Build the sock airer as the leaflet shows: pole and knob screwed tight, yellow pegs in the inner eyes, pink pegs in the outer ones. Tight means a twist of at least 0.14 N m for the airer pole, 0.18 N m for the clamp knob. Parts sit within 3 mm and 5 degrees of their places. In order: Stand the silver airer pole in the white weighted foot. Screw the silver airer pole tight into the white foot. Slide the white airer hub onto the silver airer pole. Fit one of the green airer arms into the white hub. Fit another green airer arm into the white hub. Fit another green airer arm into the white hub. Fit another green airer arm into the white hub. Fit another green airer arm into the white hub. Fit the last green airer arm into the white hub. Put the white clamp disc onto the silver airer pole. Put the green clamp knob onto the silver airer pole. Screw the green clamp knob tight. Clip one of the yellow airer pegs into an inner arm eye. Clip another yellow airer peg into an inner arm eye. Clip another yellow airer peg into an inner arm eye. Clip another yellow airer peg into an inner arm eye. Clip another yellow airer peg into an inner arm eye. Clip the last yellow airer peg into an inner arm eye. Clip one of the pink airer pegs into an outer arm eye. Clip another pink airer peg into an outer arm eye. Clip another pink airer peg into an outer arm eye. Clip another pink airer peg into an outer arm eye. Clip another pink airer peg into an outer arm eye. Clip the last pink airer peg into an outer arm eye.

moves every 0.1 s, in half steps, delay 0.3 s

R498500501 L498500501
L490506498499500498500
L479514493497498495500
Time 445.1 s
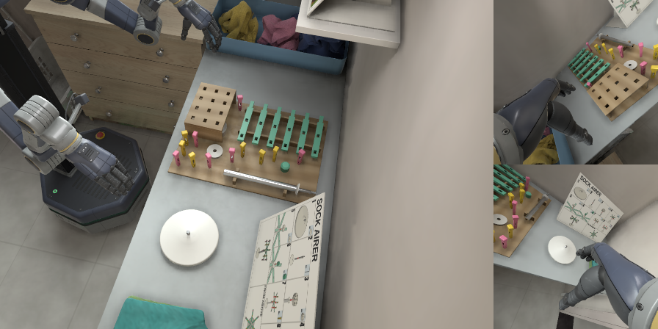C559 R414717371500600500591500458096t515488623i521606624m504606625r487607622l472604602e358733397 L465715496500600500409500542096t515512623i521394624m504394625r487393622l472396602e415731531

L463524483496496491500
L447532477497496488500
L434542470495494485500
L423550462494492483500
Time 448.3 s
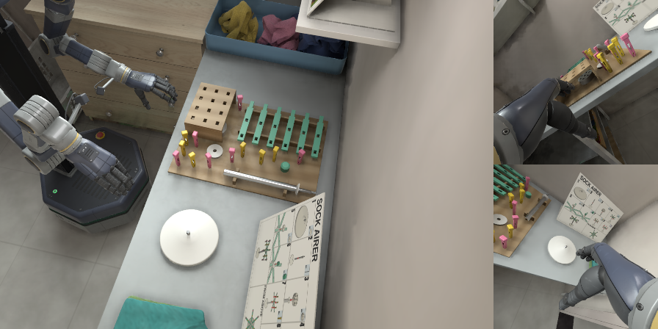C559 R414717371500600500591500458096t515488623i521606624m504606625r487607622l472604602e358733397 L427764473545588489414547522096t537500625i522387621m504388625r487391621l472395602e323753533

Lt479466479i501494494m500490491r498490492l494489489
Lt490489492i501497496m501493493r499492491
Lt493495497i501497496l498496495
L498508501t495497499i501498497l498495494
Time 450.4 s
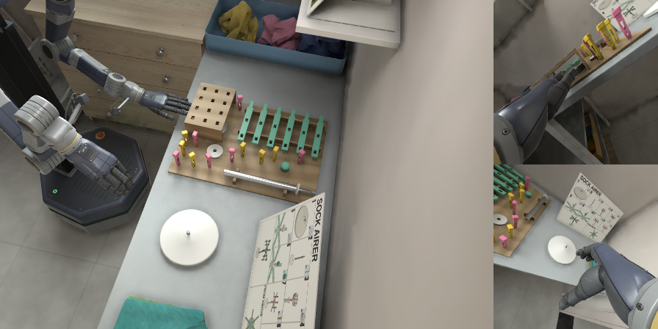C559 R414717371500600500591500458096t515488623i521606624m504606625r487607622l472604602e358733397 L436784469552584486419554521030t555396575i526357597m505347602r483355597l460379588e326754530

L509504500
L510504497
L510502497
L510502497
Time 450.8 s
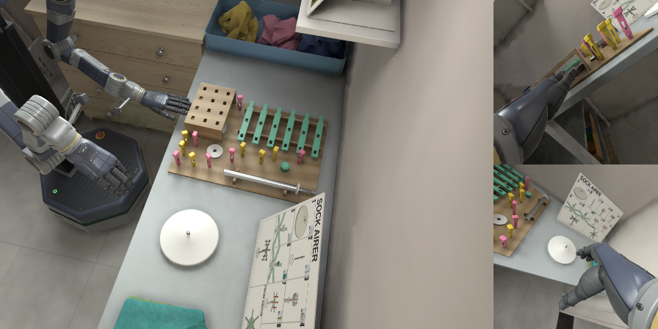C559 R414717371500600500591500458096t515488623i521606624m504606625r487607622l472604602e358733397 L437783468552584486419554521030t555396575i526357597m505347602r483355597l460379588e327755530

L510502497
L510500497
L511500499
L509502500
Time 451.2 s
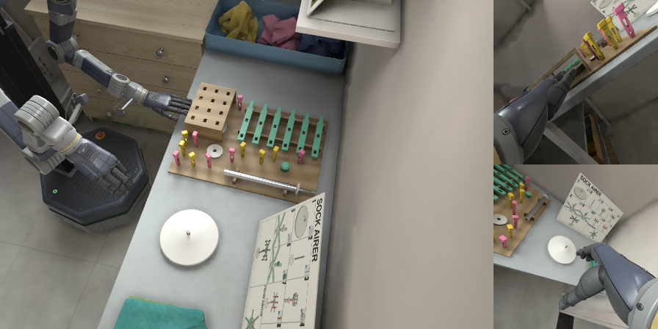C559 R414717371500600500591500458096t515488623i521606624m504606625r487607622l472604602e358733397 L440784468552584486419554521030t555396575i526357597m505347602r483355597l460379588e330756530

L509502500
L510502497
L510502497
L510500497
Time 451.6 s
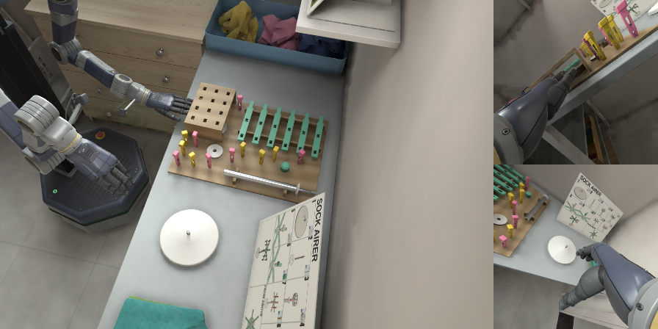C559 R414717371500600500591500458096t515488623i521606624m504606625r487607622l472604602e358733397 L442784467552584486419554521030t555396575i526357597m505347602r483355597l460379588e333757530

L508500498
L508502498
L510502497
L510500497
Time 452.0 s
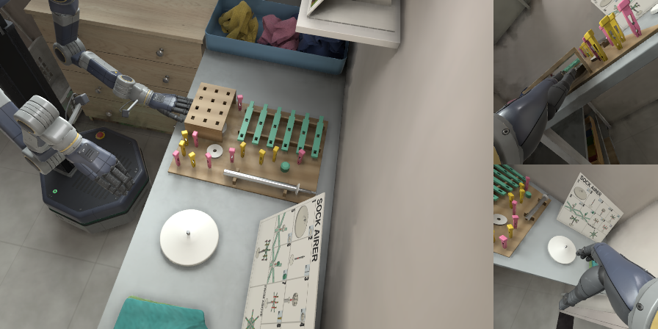C559 R414717371500600500591500458096t515488623i521606624m504606625r487607622l472604602e358733397 L445784467552584486419554521030t555396575i526357597m505347602r483355597l460379588e336758530

L510502497
L508502498
L508502498
L508502498
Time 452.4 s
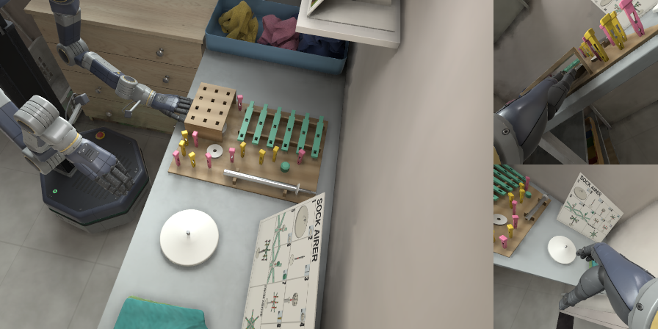C559 R414717371500600500591500458096t515488623i521606624m504606625r487607622l472604602e358733397 L447784466552584486419554521030t555396575i526357597m505347602r483355597l460379588e339758530

L510502497
L510502497
L510502497
L508502498
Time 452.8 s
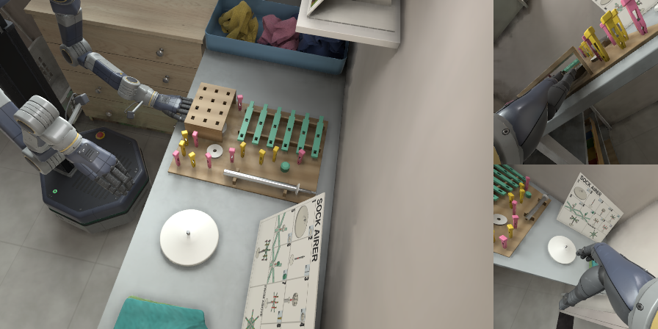C559 R414717371500600500591500458096t515488623i521606624m504606625r487607622l472604602e358733397 L449784465552584486419554521030t555396575i526357597m505347602r483355597l460379588e342759530

L508500498
L510500497
L510502497
L510502497
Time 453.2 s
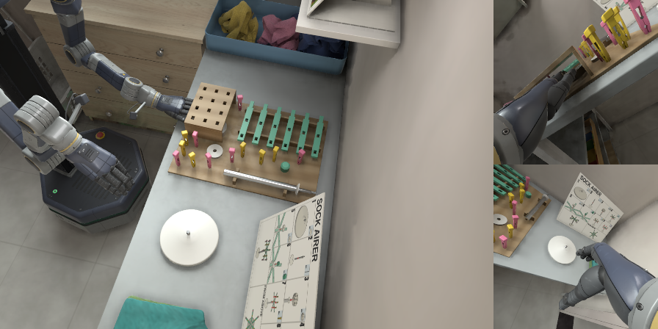C559 R414717371500600500591500458096t515488623i521606624m504606625r487607622l472604602e358733397 L451784465552584486419554521030t555396575i526357597m505347602r483355597l460379588e345759530

L510502497
L510502497
L510500497
L510500497
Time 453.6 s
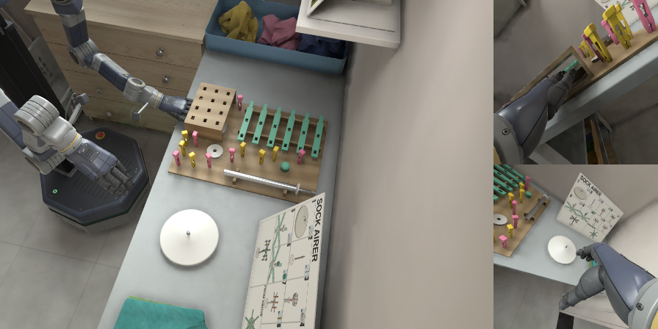C559 R414717371500600500591500458096t515488623i521606624m504606625r487607622l472604602e358733397 L454784464552584486419554521030t555396575i526357597m505347602r483355597l460379588e348760530

L508502498
L508502498
L508502498
L510502497
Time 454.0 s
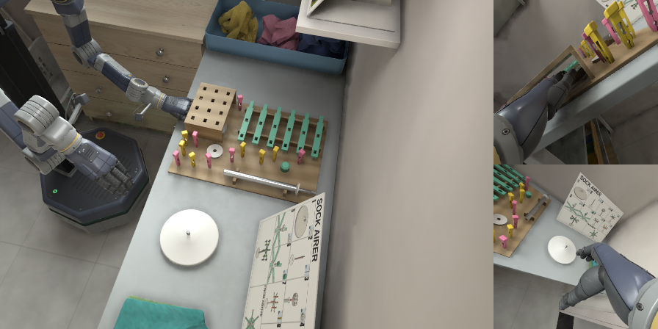C559 R414717371500600500591500458096t515488623i521606624m504606625r487607622l472604602e358733397 L456784463552584486419554521030t555396575i526357597m505347602r483355597l460379588e351760531

L510502497
L510500497
L510500497
L510500497
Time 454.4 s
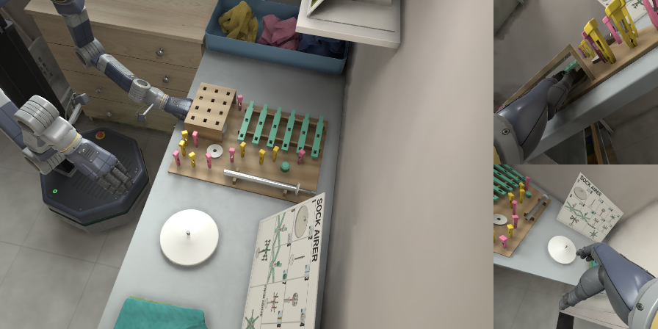C559 R414717371500600500591500458096t515488623i521606624m504606625r487607622l472604602e358733397 L459785463552584486419554521030t555396575i526357597m505347602r483355597l460379588e354760531

L508502498
L504502498
L502502499
hold
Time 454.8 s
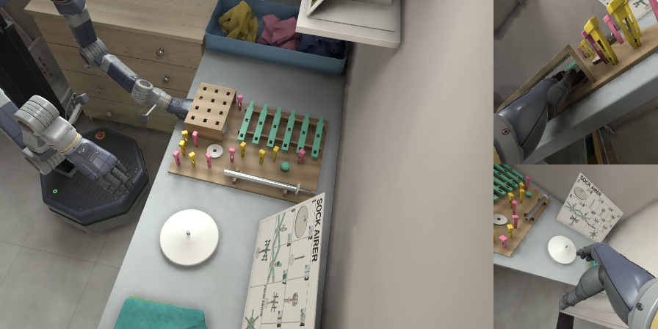C559 R414717371500600500591500458096t515488623i521606624m504606625r487607622l472604602e358733397 L461784462552584486419554521030t555396575i526357597m505347602r483355597l460379588e357760531

hold
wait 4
L498504501
hold
L498504501
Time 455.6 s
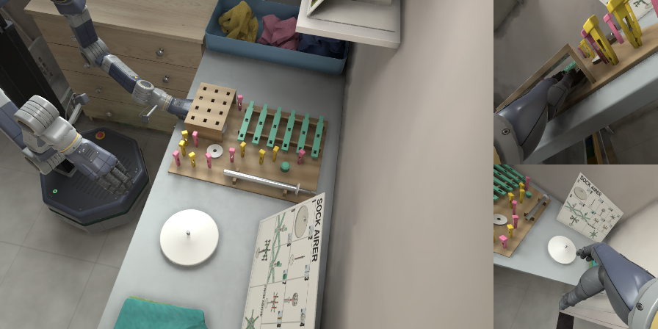C559 R414717371500600500591500458096t515488623i521606624m504606625r487607622l472604602e358733397 L462785462552584486419554521030t555396575i526357597m505347602r483355597l460379588e359760531

L498504501
L498506501
hold
L499504503
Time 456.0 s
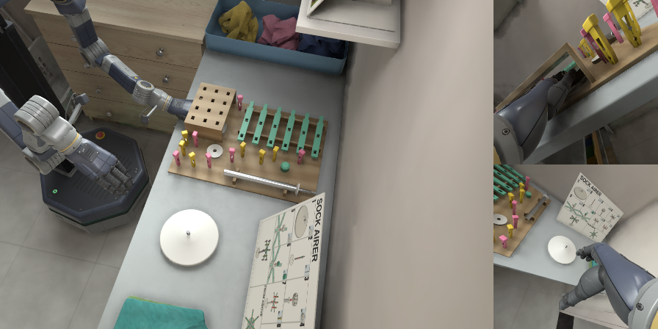C559 R414717371500600500591500458096t515488623i521606624m504606625r487607622l472604602e358733397 L462785461552584486419554521030t555396575i526357597m505347602r483355597l460379588e359760531

L499504503
L501506502
L500506500
L498506501
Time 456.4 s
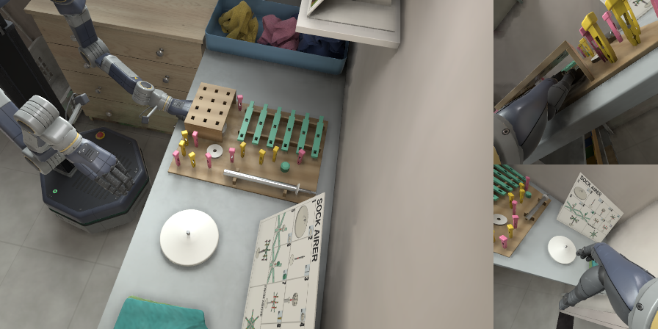C559 R414717371500600500591500458096t515488623i521606624m504606625r487607622l472604602e358733397 L462786462552584486419554521030t555396575i526357597m505347602r483355597l460379588e358760531

L498506501
L499506503
L498500501500500500500
Li500502502
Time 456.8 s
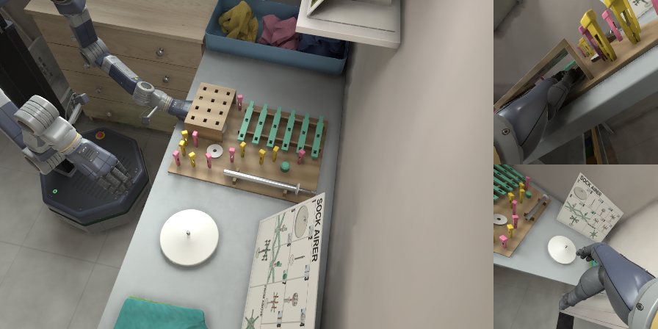C559 R414717371500600500591500458096t515488623i521606624m504606625r487607622l472604602e358733397 L462787462553584486419555521031t555396575i527356596m505346601r483355597l460379588e358760531

hold
Li500502502
hold
Li500502503
hold
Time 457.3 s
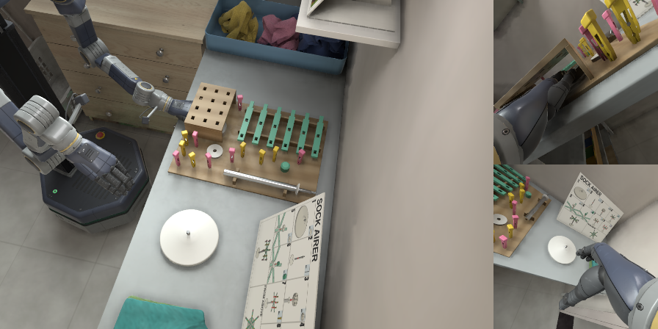C559 R414717371500600500591500458096t515488623i521606624m504606625r487607622l472604602e358733397 L462787462553584486419555521030t555396575i527356596m505346601r483355597l460379588e358760531

hold
L500504500i500502502
hold
hold
hold
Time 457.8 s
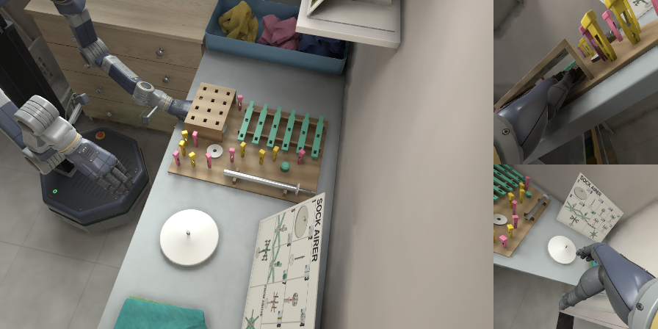C559 R414717371500600500591500458096t515488623i521606624m504606625r487607622l472604602e358733397 L462787462553584486419555521030t555396575i527356597m505346602r483355597l460379588e358760531

L498504501
L497504504
L494504505i501503503
L490504507
L487504511
L486504512i500503503
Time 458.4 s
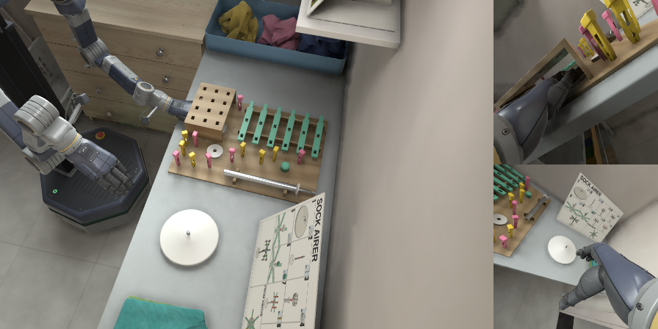C559 R414717371500600500591500458096t515488623i521606624m504606625r487607622l472604602e358733397 L462787462553584486419555521030t555396575i527356596m505346601r483355597l460379588e358760531

L486504512m499501501
L484504512i499503504
L485504514i499504504
L485504514i499503504m500501501
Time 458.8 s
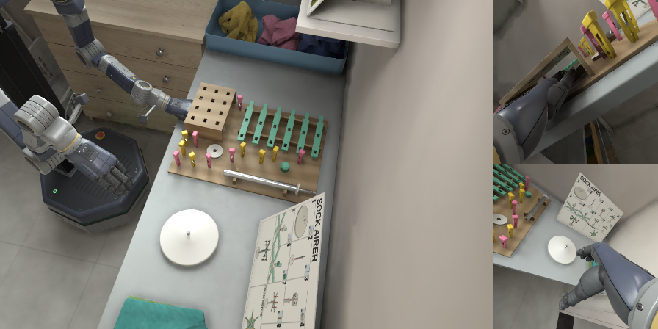C559 R414717371500600500591500458096t515488623i521606624m504606625r487607622l472604602e358733397 L459787463553583486419555521030t555396575i528356596m505346601r483355597l460379588e354760531

L485504514l501500500
L484506512l501500500
L485504514l500500499
L485504514l499500500
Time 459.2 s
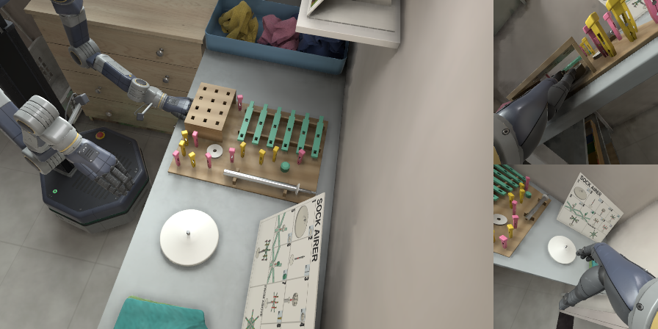C559 R414717371500600500591500458096t515488623i521606624m504606625r487607622l472604602e358733397 L456787466553583485419555521030t555396575i527357597m504347602r483355597l460379587e349760530

L484504512l499497496
L484504512
L485506514i499503503
L485504514
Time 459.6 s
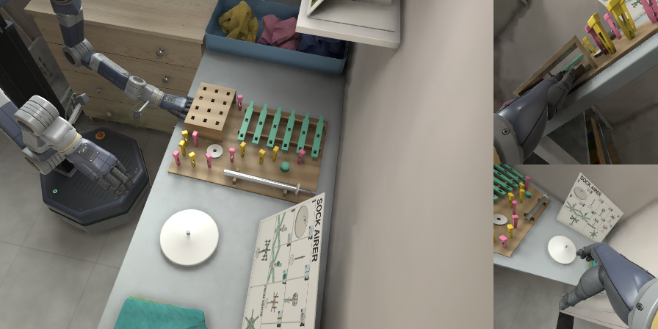C559 R414717371500600500591500458096t515488623i521606624m504606625r487607622l472604602e358733397 L453787468553583485419555521030t555396575i527356597m504347602r483355597l461381590e343759530

L484504512
L484506512
L486504512
L486504512
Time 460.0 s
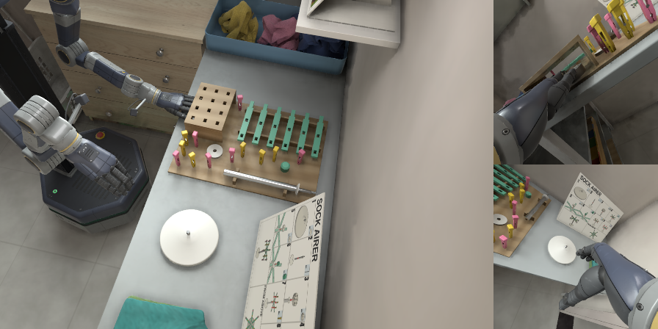C559 R414717371500600500591500458096t515488623i521606624m504606625r487607622l472604602e358733397 L450787471553583485419555521030t555396575i527357597m504347602r483355597l461380588e338758529

L487504511i499503504
L491504509
L494506505m501501501
Li499502502
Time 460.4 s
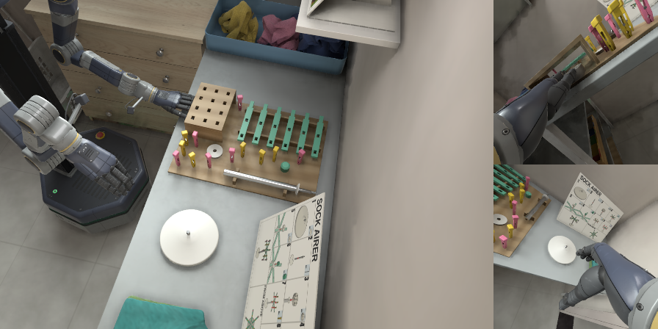C559 R414717371500600500591500458096t515488623i521606624m504606625r487607622l472604602e358733397 L447787473553583485419555521030t555396575i527357597m504347602r483355597l461380588e333757529

hold
hold
Li500504503m500501502
L497504504
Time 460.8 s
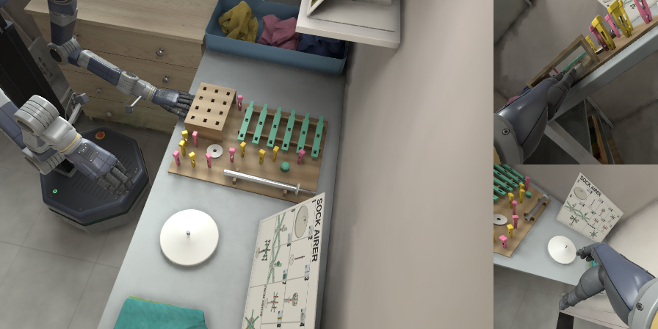C559 R414717371500600500591500458096t515488623i521606624m504606625r487607622l472604602e358733397 L446787474553583485419555521030t555396575i526356597m505347602r483355597l461380588e332756529

L495504504i500504504m500501502
L495506504i499505505
L494506505i499504505m500502502
L492506506m499499499
L491506504i499505505
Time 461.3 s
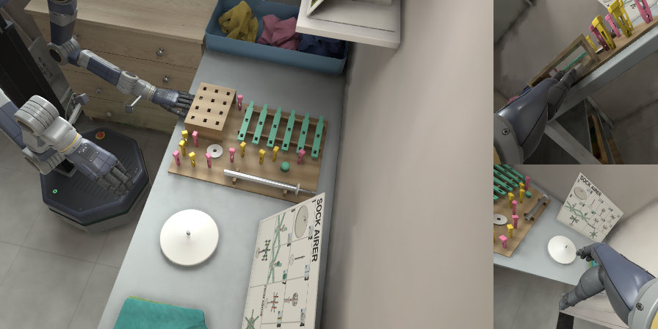C559 R414717371500600500591500458096t515488623i521606624m504606625r487607622l472604602e358733397 L446787474553583485419555521030t555396575i527357596m505346602r483355597l461380588e331756529

L491506504i500503504
L490506507m500501501
L490506507
L492504506
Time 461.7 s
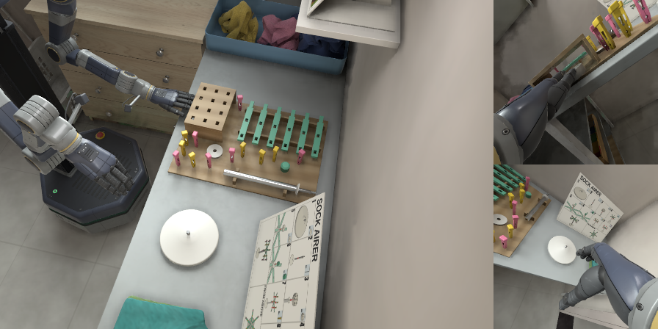C559 R414717371500600500591500458096t515488623i521606624m504606625r487607622l472604602e358733397 L444787475553583485419555521030t555396575i526357597m504346601r483355597l461380588e330756529

L492506506i500503503
L490506507
L490506507
L491506504
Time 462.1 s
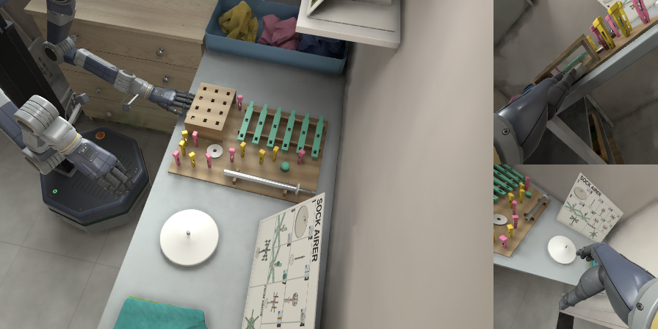C559 R414717371500600500591500458096t515488623i521606624m504606625r487607622l472604602e358733397 L443786476553583485419555521030t555396575i527357597m504346602r483355597l461379588e327755529

L492504506
L492504506
L492506506
L490506507
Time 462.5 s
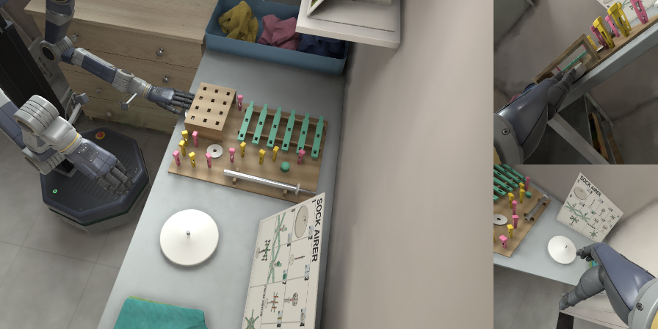C559 R414717371500600500591500458096t515488623i521606624m504606625r487607622l472604602e358733397 L441787477553583485419555521030t555396575i527357597m504346602r483355597l461379588e325754529

L490506507
L492506506m500499499
L492506506
L492504506m500499499
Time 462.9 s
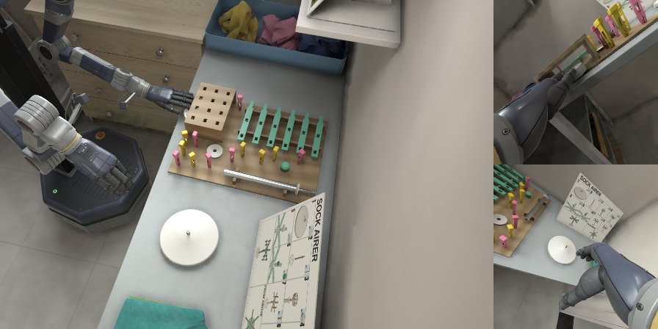C559 R414717371500600500591500458096t515488623i521606624m504606625r487607622l472604602e358733397 L440787478553584485419555521030t555396575i527357597m504346602r483355597l461379588e323753529

L492504506
L492506506i499503503
L492506506
L492504506
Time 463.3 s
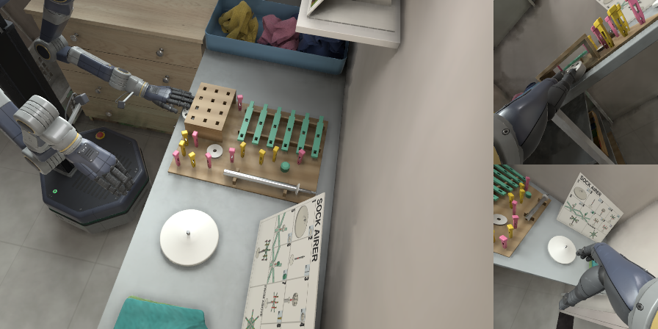C559 R414717371500600500591500458096t515488623i521606624m504606625r487607622l472604602e358733397 L438787479553584486419555521031t555396575i527357597m504345600r483355597l461379588e321752528

L492504506
L493504504
L495504503
hold
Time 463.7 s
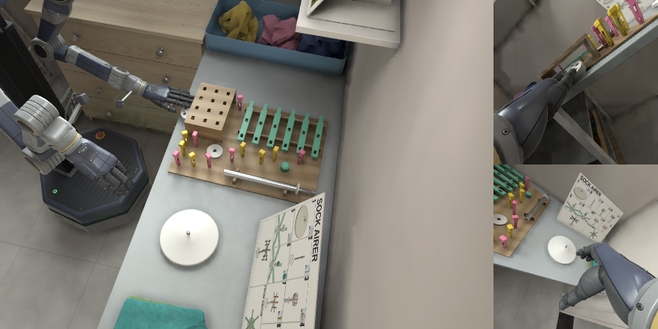C559 R414717371500600500591500458096t515488623i521606624m504606625r487607622l472604602e358733397 L436787480553584486419555521030t555396575i527358598m504345600r483355597l461379588e319751528

hold
L498504501
hold
Li500501502
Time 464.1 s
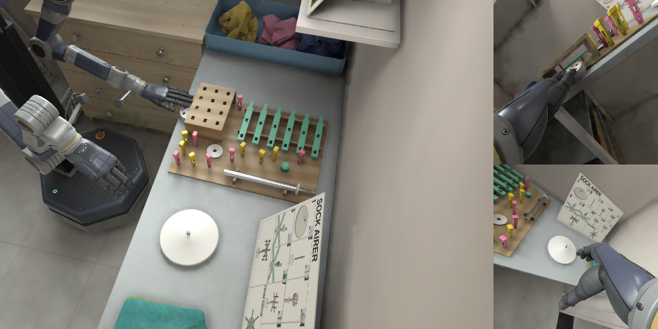C559 R414717371500600500591500458096t515488623i521606624m504606625r487607622l472604602e358733397 L435787481553584486419555521030t555396575i526358598m504345600r483355597l461379588e318750528

L498500501
L496490500i500501501
L492476502
L488454503503504501500i500499498
L486436503504508503500i500498498
L489420496504516509500
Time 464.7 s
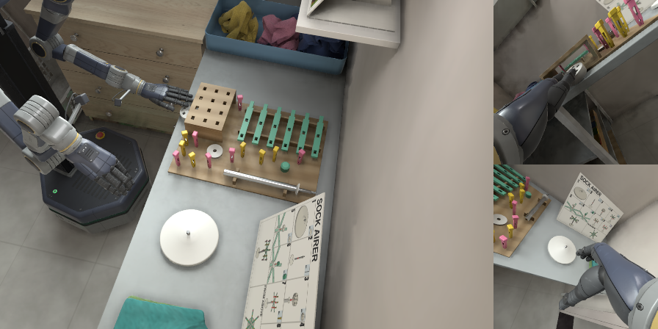C559 R414717371500600500591500458096t515488623i521606624m504606625r487607622l472604602e358733397 L435785481553584486419555521030t555396575i526359599m504345600r483355597l461379588e318750529

L492412493504524513500
L493410486505528515500
L494418483507530514500
L497436479508530512500
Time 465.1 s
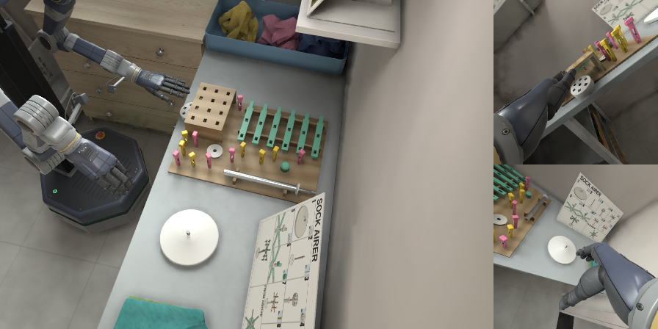C559 R414717371500600500591500458096t515488623i521606624m504606625r487607622l472604602e358733397 L432769481548586484419550529031t555396575i526357597m504345600r483355597l461379588e322751540

L502458477509530509500
L505472478510532506500
L505480478511532504500
L505482478511530504500
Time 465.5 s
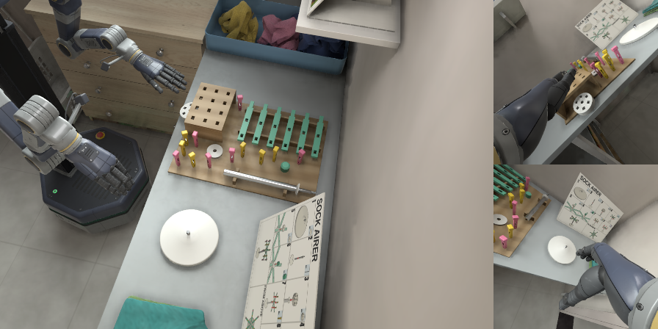C559 R414717371500600500591500458096t515488623i521606624m504606625r487607622l472604602e358733397 L431753476535591479423541550031t555396575i526357597m504345600r483355597l461379588e337757539

L506480477509530505500
L507478479509530505500
L507476479509530505500
L507476479510530506500
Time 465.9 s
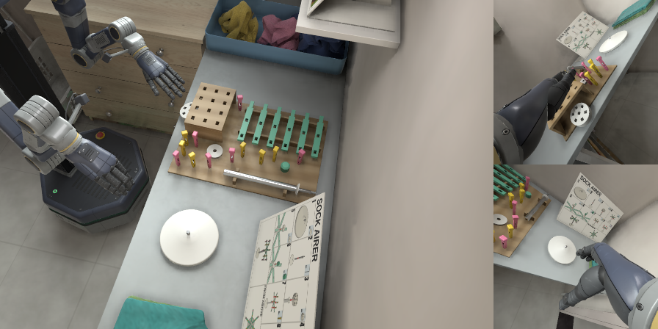C559 R414717371500600500591500458096t515488623i521606624m504606625r487607622l472604602e358733397 L432748471527594479437533570031t555396575i526357597m504345600r483355597l461379588e352760529

L508476476512530505500
L506478475511530504500
L506478475509530505500
L506478475509530505500
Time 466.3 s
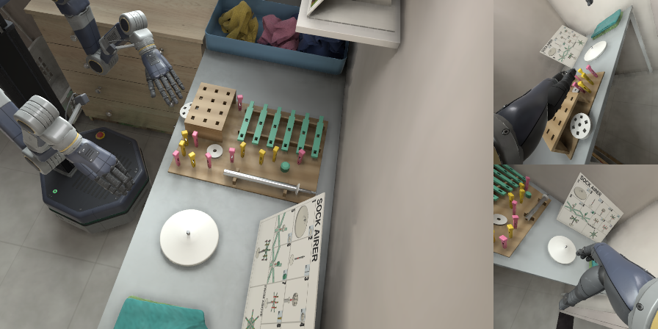C559 R414717371500600500591500458096t515488623i521606624m504606625r487607622l472604602e358733397 L434743466518597481454525585031t555396575i526357597m504345600r483355597l461379588e368759520

L506478475509530505500
L504478476509530505500
L504476476511530504500
L506476475511530504500
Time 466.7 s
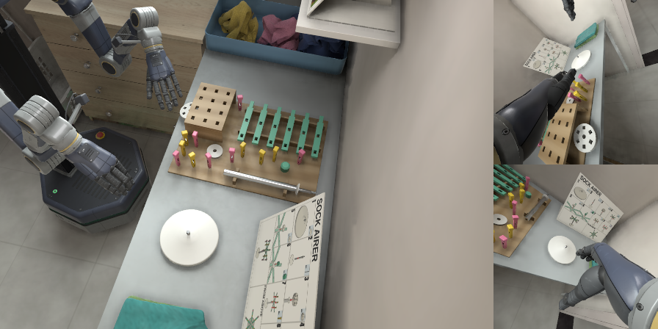C559 R414717371500600500591500458096t515488623i521606624m504606625r487607622l472604602e358733397 L435738460511598486474517595031t555396575i526357597m504345600r483355597l461379588e383754513

L505474473509530505500
L506476475509530505500e550456484
L505478478509530505500e551456495
L504480480509526505500e547458501
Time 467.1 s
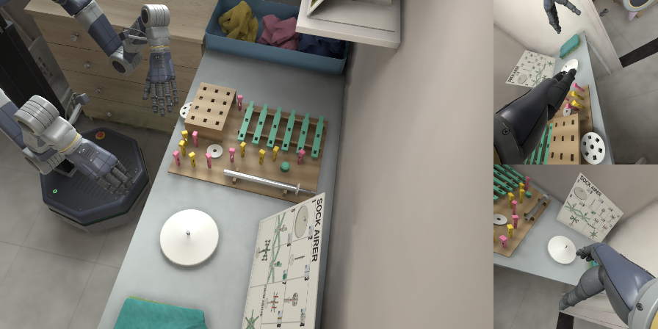C559 R414717371500600500591500458096t515488623i521606624m504606625r487607622l472604602e358733397 L437732455505600492497508600031t555396575i526357597m504345600r483355597l461379588e395746508

L505484482508522503500e541462502
L502488486505518502500
L500492491503512501500e519480502
hold
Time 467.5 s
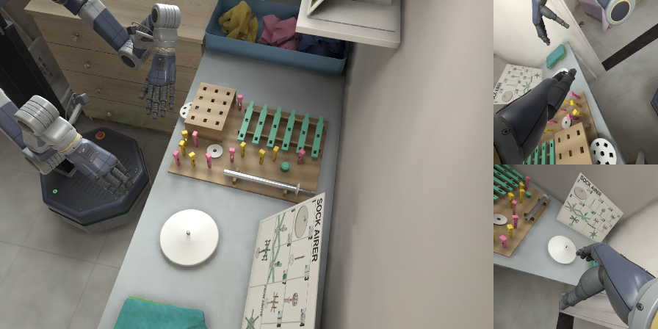C559 R414717371500600500591500458096t515488623i521606624m504606625r487607622l472604602e358733397 L438727450501600499518501598031t555396575i526357597m504345600r483355597l461379588e406736505

hold
hold
B502499501
B507497502
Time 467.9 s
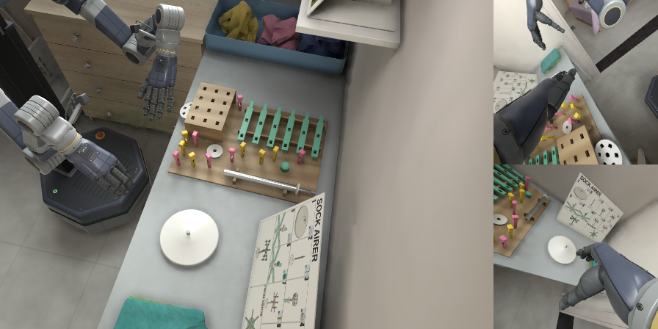C559 R414717371500600500591500458096t515488623i521606624m504606625r487607622l472604602e358733397 L438726448500600501525499597031t555396575i526357597m504345600r483355597l461379588e411732506

B515494504
B523491507
B530489509
B537486511
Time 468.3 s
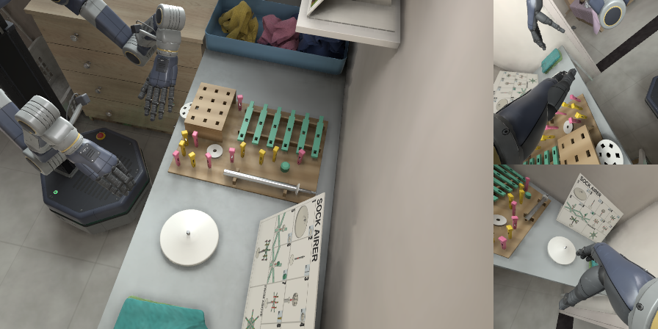C559 R416717370500600500591500458096t515488623i521606624m504606625r487607622l472604602e359733396 L439726448500600500525500597031t555396575i526357597m504345600r483355597l461379588e412732505

B542484512
B547482514
B550481515
B553480516
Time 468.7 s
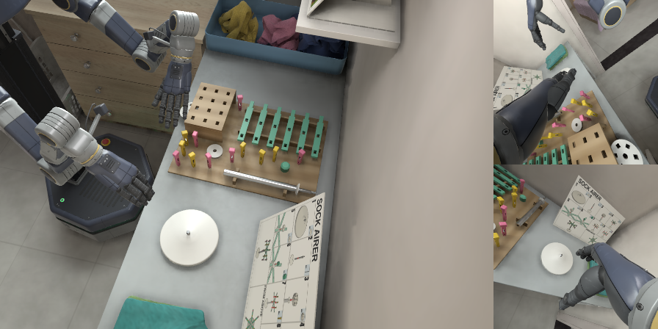C559 R431717362500600500592500461096t515488623i521606624m504606625r487607622l472604602e371733387 L452726440500600500522500598031t555396575i526357597m504345600r483355597l461379588e421732498

B555479516
B555479516
B554480516
B552481515
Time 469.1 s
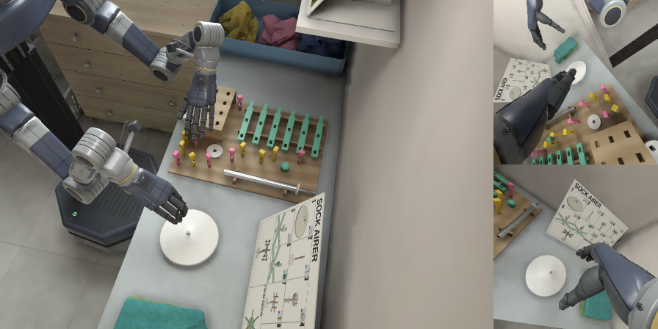C559 R453717350500600500594500465096t515488623i521606624m504606625r487607622l472604602e392733373 L471726429500600501517499598031t555396575i526357597m504345600r483355597l461379588e437732486

B549481514
B545483513
B540485512
B534487510
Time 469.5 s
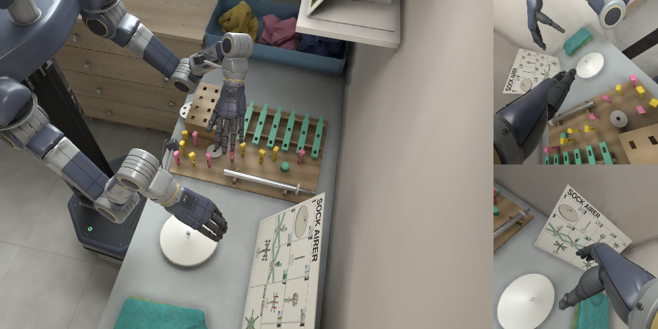C559 R478717339500600500595500470096t515488623i521606624m504606625r487607622l472604602e416733359 L492726419500600501513499599031t555396575i526357597m504345600r483355597l461379588e455732474

B527489508
B519492506
B512495504
hold
